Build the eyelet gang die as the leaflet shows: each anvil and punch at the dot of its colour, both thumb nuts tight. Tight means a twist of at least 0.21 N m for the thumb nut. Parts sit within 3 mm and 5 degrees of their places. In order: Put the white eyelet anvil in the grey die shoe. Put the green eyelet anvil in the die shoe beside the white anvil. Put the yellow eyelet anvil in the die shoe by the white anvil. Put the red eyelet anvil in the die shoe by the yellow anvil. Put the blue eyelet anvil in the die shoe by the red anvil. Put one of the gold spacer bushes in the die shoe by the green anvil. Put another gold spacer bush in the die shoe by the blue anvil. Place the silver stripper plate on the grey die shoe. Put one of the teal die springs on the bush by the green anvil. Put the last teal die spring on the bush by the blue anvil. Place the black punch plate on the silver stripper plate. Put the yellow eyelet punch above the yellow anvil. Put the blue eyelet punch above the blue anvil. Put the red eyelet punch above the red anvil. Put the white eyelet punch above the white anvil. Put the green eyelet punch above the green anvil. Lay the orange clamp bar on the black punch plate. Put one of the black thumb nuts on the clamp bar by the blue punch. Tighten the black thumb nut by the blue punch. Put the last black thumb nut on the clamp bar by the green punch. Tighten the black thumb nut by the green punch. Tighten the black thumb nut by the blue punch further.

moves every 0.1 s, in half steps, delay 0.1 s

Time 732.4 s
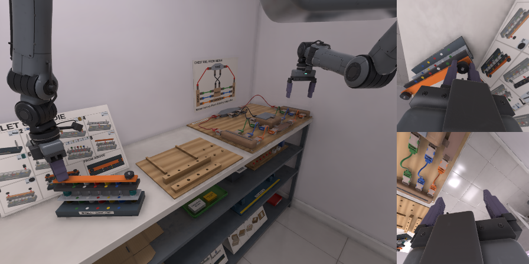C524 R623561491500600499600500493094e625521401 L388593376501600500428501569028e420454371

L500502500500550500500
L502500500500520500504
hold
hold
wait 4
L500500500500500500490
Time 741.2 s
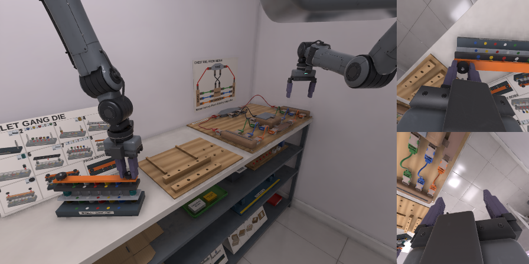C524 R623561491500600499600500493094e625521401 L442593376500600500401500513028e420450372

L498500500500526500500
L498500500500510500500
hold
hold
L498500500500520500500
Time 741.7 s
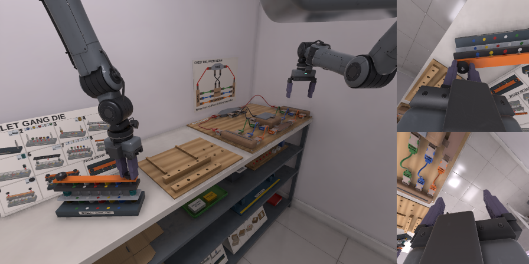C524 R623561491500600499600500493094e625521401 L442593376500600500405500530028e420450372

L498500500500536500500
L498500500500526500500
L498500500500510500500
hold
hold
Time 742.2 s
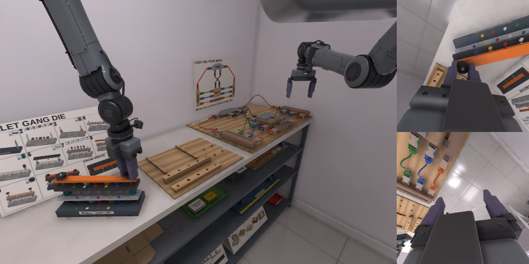C524 R623561491500600499600500493094e625521401 L442593376500600500411500546028e420450372

L498500500500520500500
L498500500500536500500
L498500500500526500500
L498500500500510500500
hold
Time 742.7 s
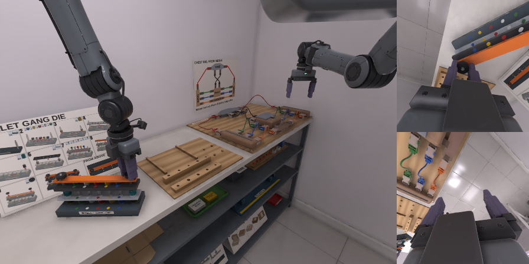C524 R623561491500600499600500493094e625521401 L442593376500600500420500560028e420450372

hold
L498500500500520500500
L500500500500536500500
L500500500500528500500
hold
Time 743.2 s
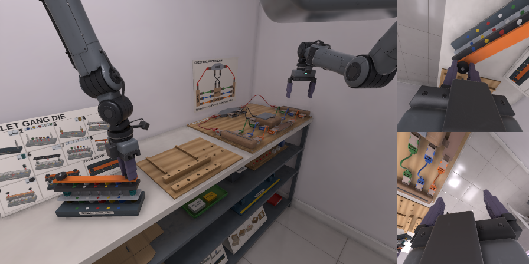C524 R623561491500600499600500493094e625521401 L442593376501600500429500571028e420450372

hold
L498500500500520500500
L498500500500536500500
L498500500500526500500
hold
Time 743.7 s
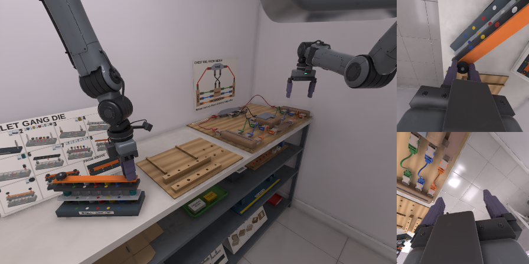C524 R623561491500600499600500493094e625521401 L442593376501600500443500582028e420450372

hold
L500500500500522500500
L500500500500538500500
L498500500500526500500
hold
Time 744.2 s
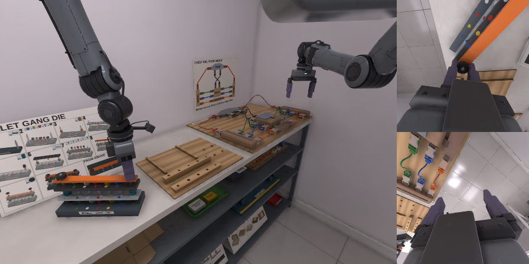C524 R623561491500600499600500493094e625521401 L442593376501600500458500591028e420450372

hold
L498500500500520500500
L498500500500538500500
L498500500500528500500
hold
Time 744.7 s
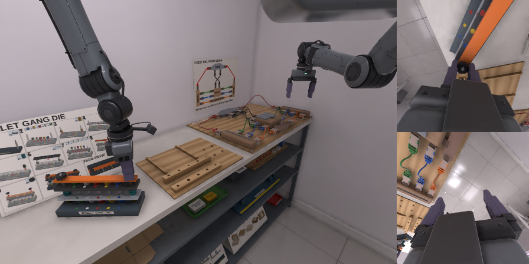C524 R623561491500600499600500493094e625521401 L442593376501600500474500597028e420450373

hold
L498500500500500500515
L498500500500500502511
hold
hold
hold
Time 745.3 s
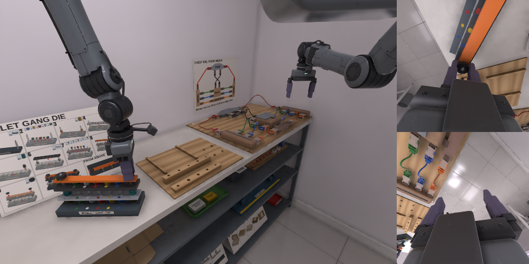C524 R623561491500600499600500493094e625521401 L441593376500600500478500598033e420450373

L502500500
hold
hold
hold
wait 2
L500500500500456498500
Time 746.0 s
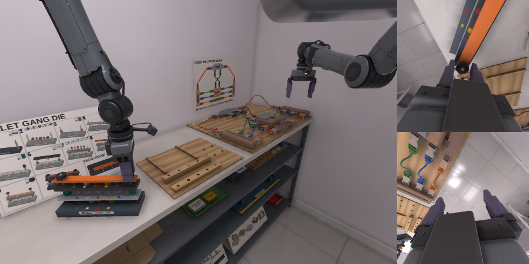C524 R623561491500600499600500493094e625521401 L442593376500600500478500598039e420450373

L500500500500410498500
L498500500500394500500
L500500500500392500500
L502500500500392500500
L502500500500392500500
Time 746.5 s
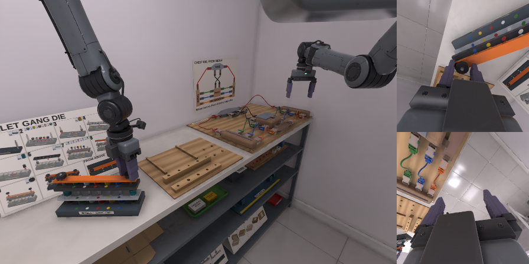C524 R623561491500600499600500493094e625521401 L441593376501600500412501548039e420450372

L500500500500394500500
L500500502500394500500
L500500500500392500500
L500500498500392500500
L500500498500392500500
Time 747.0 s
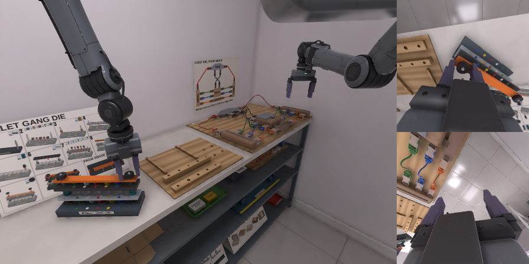C524 R623561491500600499600500493094e625521401 L441593376500600501419501442039e420450372

L500500502500398500500
L500500500500420500500
L500500498500446500500
L500500500500474500500
hold
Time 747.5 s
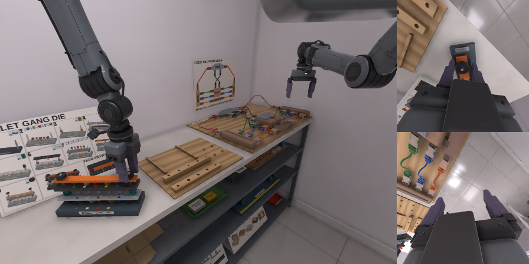C524 R623561491500600499600500493094e625521401 L441593376500600501470501405039e420451372

L500500500
hold
L500500500500500500461
hold
hold
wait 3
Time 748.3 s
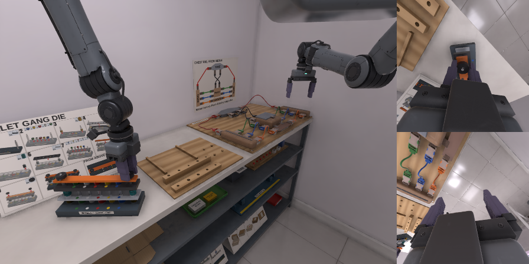C524 R623561491500600499600500493094e625521401 L441593376500600501470501405028e420451372

hold
hold
L500500500500534500500
L500500500500564500500
L500500500500546500500
L500500500500516500500
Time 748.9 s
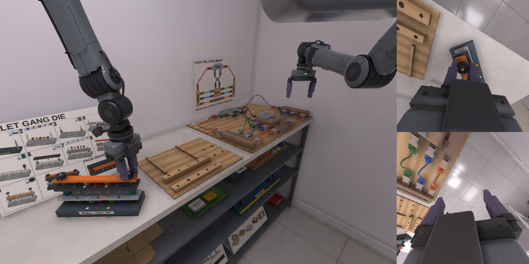C524 R623561491500600499600500493094e625521401 L441593376500600501445501417027e420451372

hold
L500500500500502500500
L500500500500506500500
L500500500500524500500
L500500500500542500500
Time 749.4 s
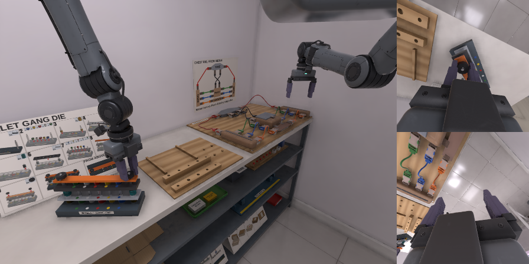C524 R623561491500600499600500493094e625521401 L441593376500600501440501420027e420451372

L500500500500532500500
hold
hold
L500500500500526500500
L500500500500544500500
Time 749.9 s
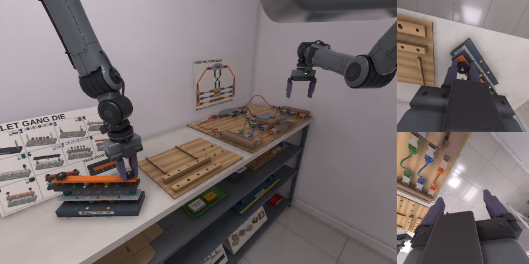C524 R623561491500600499600500493094e625521401 L441593376500600501425501434027e420451372

L500500500500532500500
hold
hold
L500500500500540500500
L500500500500572500500
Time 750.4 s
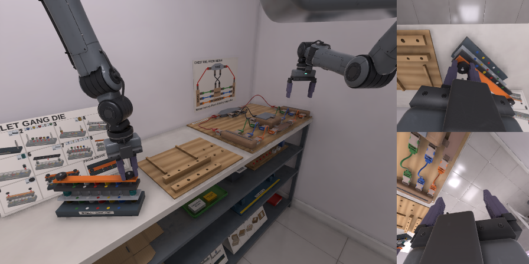C524 R623561491500600499600500493094e625521401 L441593376500600501412501452027e420451372

L500500500500554500500
hold
hold
L500500500500502500500
L500500500500508500500
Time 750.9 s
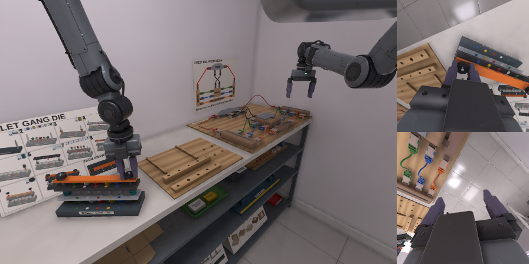C524 R623561491500600499600500493094e625521401 L442593376500600500402501481027e420451372

L500500500500540500500
L500500500500570500500
L500500500500552500500
L500500500500520500500
hold
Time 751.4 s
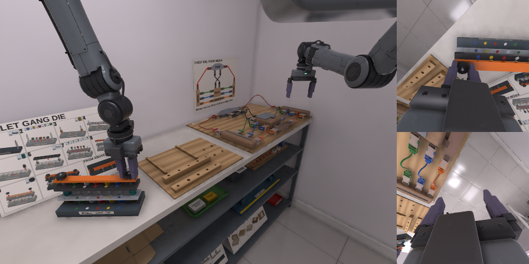C524 R623561491500600499600500493094e625521401 L442594376501600500401501515027e420451372

hold
L500498500500540500500
L500498500500572500500
L500498500500556500500
hold
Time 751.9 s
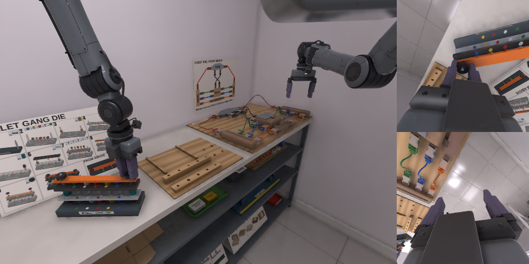C524 R623561491500600499600500493094e625521401 L442593376501600500411500545029e420450372

L500500500
hold
L500500500500504500515
L500500500500504500511
L500500500500502500500
hold
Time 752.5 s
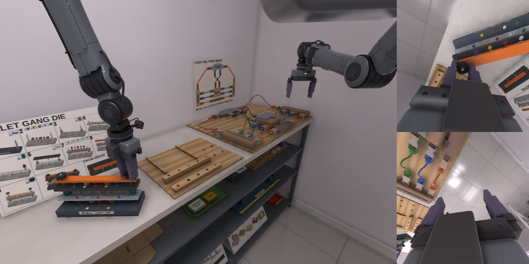C524 R623561491500600499600500493094e625521401 L442593376500600500413500549037e420450372

hold
hold
hold
hold
L500480500500492500500
L498462500500484500500
